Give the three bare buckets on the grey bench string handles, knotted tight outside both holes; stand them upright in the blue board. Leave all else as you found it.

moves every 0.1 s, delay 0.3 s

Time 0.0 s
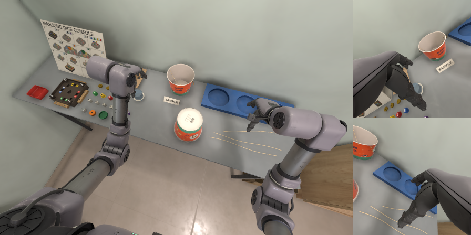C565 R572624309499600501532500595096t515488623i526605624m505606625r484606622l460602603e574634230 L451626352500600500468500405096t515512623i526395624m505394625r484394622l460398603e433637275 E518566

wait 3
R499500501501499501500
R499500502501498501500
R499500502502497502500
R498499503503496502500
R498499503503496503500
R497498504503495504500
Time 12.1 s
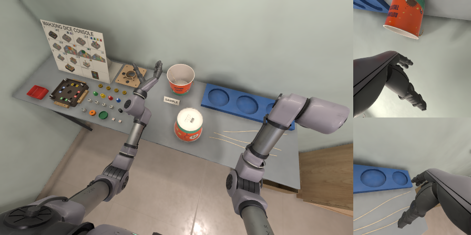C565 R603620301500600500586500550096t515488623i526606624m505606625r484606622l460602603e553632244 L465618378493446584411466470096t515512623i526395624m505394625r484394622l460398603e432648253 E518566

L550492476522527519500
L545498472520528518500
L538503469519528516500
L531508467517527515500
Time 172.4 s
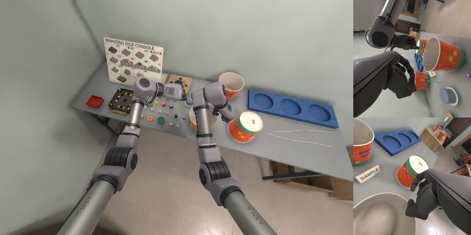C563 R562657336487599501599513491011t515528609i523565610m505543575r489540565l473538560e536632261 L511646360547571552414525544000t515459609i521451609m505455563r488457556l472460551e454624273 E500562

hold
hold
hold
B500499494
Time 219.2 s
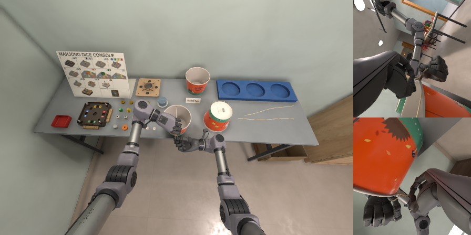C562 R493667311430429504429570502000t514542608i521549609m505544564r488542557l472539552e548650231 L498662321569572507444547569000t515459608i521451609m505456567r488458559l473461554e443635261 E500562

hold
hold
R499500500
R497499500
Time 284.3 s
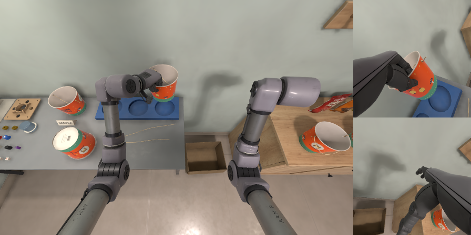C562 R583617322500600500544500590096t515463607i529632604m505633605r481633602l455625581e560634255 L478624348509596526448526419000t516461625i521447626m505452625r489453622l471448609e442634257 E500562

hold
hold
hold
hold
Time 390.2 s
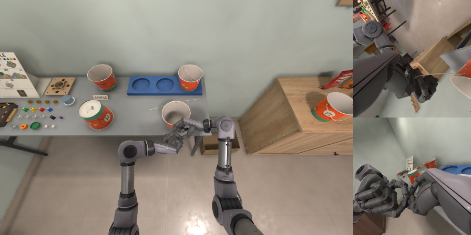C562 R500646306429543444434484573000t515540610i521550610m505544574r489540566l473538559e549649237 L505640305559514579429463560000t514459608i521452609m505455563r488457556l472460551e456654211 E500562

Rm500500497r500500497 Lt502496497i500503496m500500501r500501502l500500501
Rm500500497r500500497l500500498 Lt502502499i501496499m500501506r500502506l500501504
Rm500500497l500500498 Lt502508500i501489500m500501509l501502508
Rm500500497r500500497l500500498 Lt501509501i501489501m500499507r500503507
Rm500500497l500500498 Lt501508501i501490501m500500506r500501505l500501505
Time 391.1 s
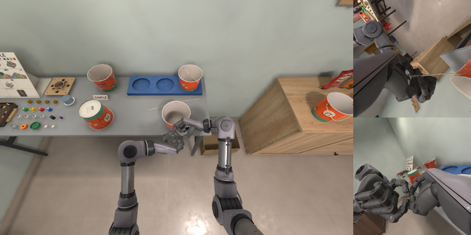C562 R500646306429543444434484573000t515541609i521549610m505544566r489540559l473538554e549649237 L505640305559514579429463560005t516467608i522439609m505456573r489460565l473462559e456653211 E500562

Rr500501499
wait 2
L498499498
L496499495
R501500500499501499500 L491500492504502502500
R502500500498503498500 L486502492510504504500
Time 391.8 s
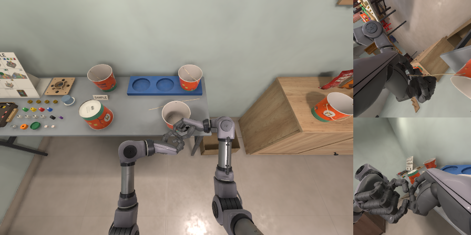C562 R500646306429543444434484573000t515541609i521549610m505545564r488542557l472539552e549649237 L505640305559514579429463560004t516468608i522440609m505456574r489460566l473462559e456654211 E500562

R504500500495505496500 L481505496520508507500
R505500500493508495500 L479509501530512510500
R506500501492508494500 L479511506536515513500
R506501501493506495500 L482511508537515515500
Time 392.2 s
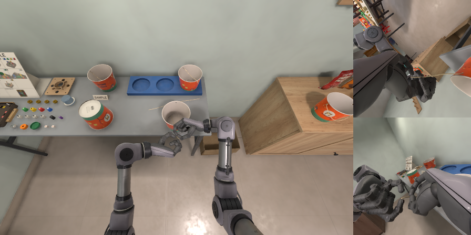C562 R500646306428543445435487575000t515541609i521549610m505545564r488542557l472539552e549649235 L500640302562509578433454559004t516468608i522440609m505456574r489460566l473462559e448654208 E500562

R506501501496503496500 L488511509538514517500
R505500501499500497500 L494511508538514518500
R504500500500497498500 L497512508538514520500
R504500501501495499500 L498510509538513521500
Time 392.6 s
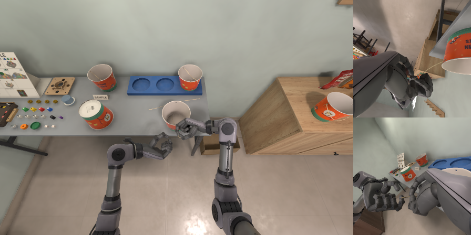C562 R502646306426543448442499582000t515541609i521549610m505545564r488542557l472539552e549649234 L493643303576489564454421541004t516468608i522440609m505456574r489460566l473462559e438654208 E500562

R504500501502495499500 L499509509538513520500
R504500501502496499500 L501509509537513520500
R503500501501496500500 L503508511536515521500
R503500501501496500500 L505506513535517522500
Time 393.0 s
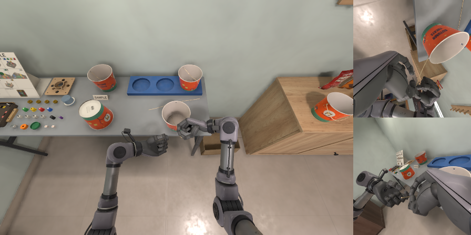C562 R505646307430545445439501579000t515541609i521549610m505545564r488542557l472539552e551649237 L492648306593486535489401489004t516468608i522440609m505456574r489460566l473462559e436653209 E500562

R503499502501496499500 L507503516534519523500
R503500501501496499500 L508503517533519524500
R502500500501496499500 L509502518532520525500
R503500500501497500500 L510502517531520524500
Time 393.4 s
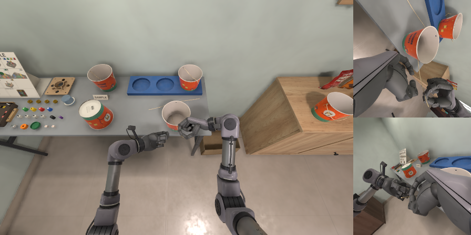C562 R506646307433547443435500576000t515541609i521549610m505545564r488542557l472539552e552648239 L493652309599502513508416447004t516468608i522440609m505456574r489460566l473462559e437653212 E500562

R503500501501497500500 L511501516531520523500
R503500501501497499500 L510502513529518522500
R502500500501497499500 L508502510523514518500
L505502507515509512500
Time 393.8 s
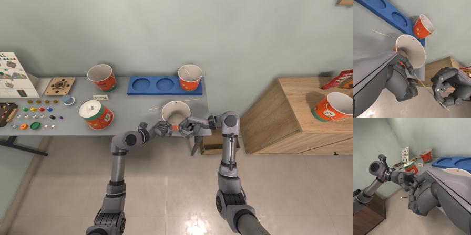C562 R507646307436548440431500573000t515541609i521549610m505545564r488542557l472539552e553647241 L496654316593537492511454412004t516468608i522440609m505456574r489460566l473462559e443653222 E500562

L502501503507505505500
hold
L500500500501500500500
hold
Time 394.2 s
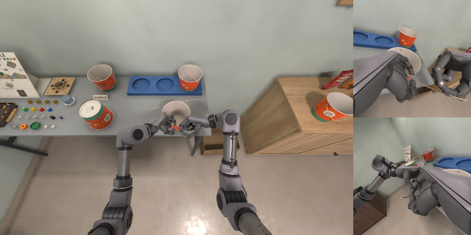C562 R508646307439550438428499570000t515541609i521549610m505545564r488542557l472539552e554647243 L499656321577563491498488401004t516468608i522440609m505456574r489460566l473462559e448652226 E500562

hold
hold
hold
L503504499
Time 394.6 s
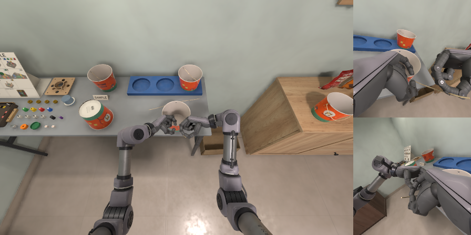C562 R508646307439550438429499570000t515541609i521549610m505545564r488542557l472539552e554647243 L499656321577563491497489401004t516468608i522440609m505456574r489460566l473462559e449652226 E500562

L507509498
L511512497501500499500
L512512497
L510509498
L506505499
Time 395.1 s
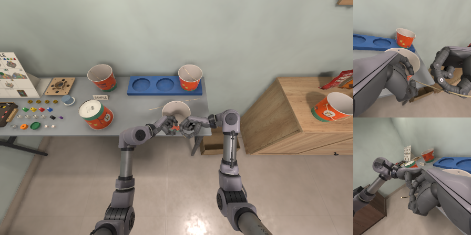C562 R508646307439550438429499570000t515541609i521549610m505545564r488542557l472539552e554647243 L501658321577563491497490401004t516468608i522440609m505456574r489460566l473462559e450652225 E500562

L503503500
L501501500
hold
hold
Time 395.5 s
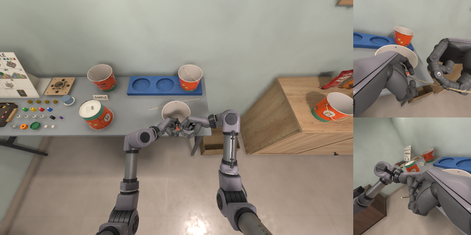C562 R508646307439550438429499570000t515541609i521549610m505545564r488542557l472539552e554647243 L505662320577563492497490401004t516468608i522440609m505456574r489460566l473462559e454652223 E500562

Lt500497500i500503500
Lt500495500i500504500
Li500505500
Lt500497500i500505500
Lt500497500i500505500
Li500505500
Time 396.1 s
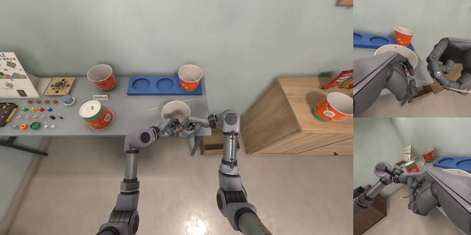C562 R508646307439550438429499570000t515541609i521549610m505545564r488542557l472539552e554647243 L505662320577563492497490401001t516465608i522442609m505456574r489460566l473462559e454652223 E500562

Lt500497500i500505500
Lt500496500i500505499
Li500505499
Lt500495499i500504498
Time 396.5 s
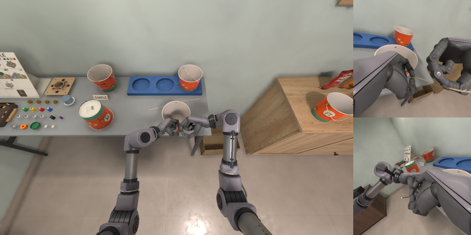C562 R508646307439550438429499570000t515541609i521549610m505545564r488542557l472539552e554647243 L505662320577563492497490401000t516462608i521448610m505456574r489460566l473462559e454652223 E500562

Lt500495499
Lt500499499i500502499
Lt501497498i500504497m500500499r500500499l500500499
Lt501496497i500505496m500500497r500500497l500500497
hold
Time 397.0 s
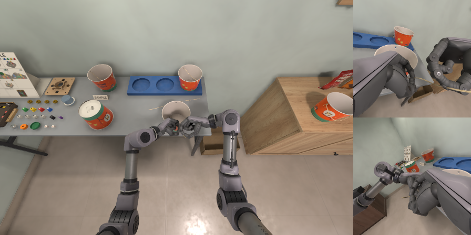C562 R508646307439550438429499570000t515541609i521549610m505545564r488542557l472539552e554647243 L505662320577563492497490401000t515459609i521451610m505456574r489460566l473462559e454652223 E500562

Li500504497m500500497r500500497
Lm500500497r500500497l500500498
Lm500500497l500500498
Lm500500497r500499498
Lm500500497r500499498l500499498
hold
R500500501498501500500 L499500500498498499500r500499499
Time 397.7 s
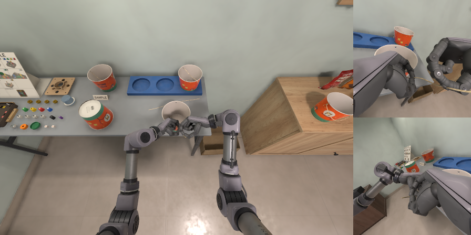C562 R508646307439550438429499570000t515541609i521549610m505545564r488542557l472539552e554647243 L505662320577563492497490401000t515460608i521451609m505456569r489460561l473462555e454652223 E500562

R501501503495502501500 L499500500494495497500
R501502507490505502500 L498500500487490493500
R502502511484509502500 L497501501479484489500
R502502512480511502500 L495501500473479486500
R501503512478511503500 L494501500471476484500
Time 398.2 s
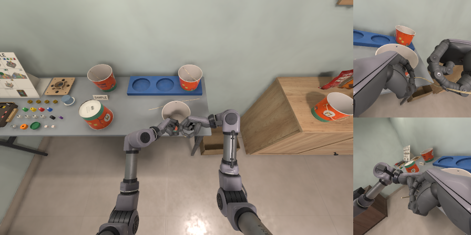C562 R508646308437546437430503571000t515541609i521549610m505545564r488542557l472539552e555646243 L505662320580560492502484401000t515460608i521451609m505456566r488458559l473461554e454652223 E500562

R501504511478510503500 L493502499470473484500
R500504510479507504500 L493502498470472485500
R500504509480505504500 L494502497471472485500
R500503508480505503500 L495501498471472485500
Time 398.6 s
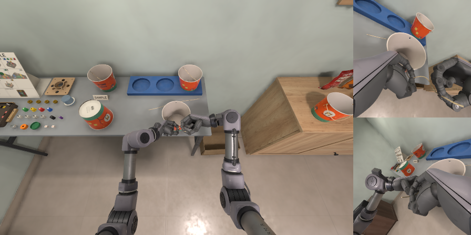C562 R508647312428528437440520577000t515541609i521549610m505545564r488542557l472539552e557646244 L503661320591542498521451415000t515460608i521451609m505456566r488458559l473461554e453652222 E500562

R501502509479505501500 L497501500471473482500
R503501510478506498500 L499500504472475479500
R505500511477506496500 L501500507473477477500
R506499511476506494500 L503499509473479475500
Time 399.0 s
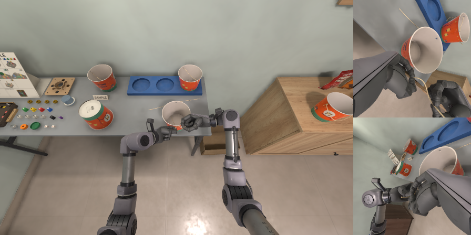C562 R508647317421502439446544572000t515541609i521549610m505545564r488542557l472539552e559645247 L501661320594522527531413462000t515460608i521451609m505456566r488458559l473461554e453653220 E500562

R506502509477506494500 L504499508472480476500
R507507506480506495500 L504499506468482478500
R508512502483505496500 L504500504466484480500
R508516500485505496500 L504500504464485482500
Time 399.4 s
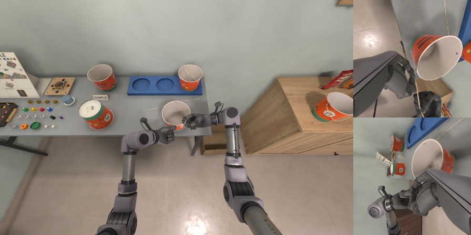C562 R510647322415488448455569556000t515541609i521549610m505545564r488542557l472539552e560643250 L501661324585506552503400507000t515460608i521451609m505456566r488458559l473461554e452652223 E500562

R506519498486506496500 L503500503463486484500
R503521497487507497500 L501499501462487484500
R498523497486508497500 L500499499462487486500
R493524497485510497500 L499498498464486488500
